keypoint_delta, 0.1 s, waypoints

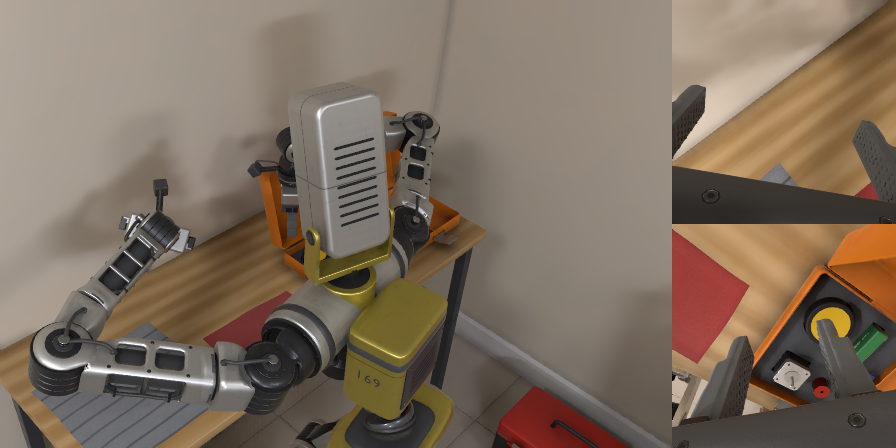R -39 1043 1337, 1 100 0, -4 0 100, 48. L -299 947 1163, -20 62 76, 95 30 0, 110. Base. Camera 1208, 4 61 79, 100 -6 0

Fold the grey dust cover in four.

R501500500500500499500500499 B500500598
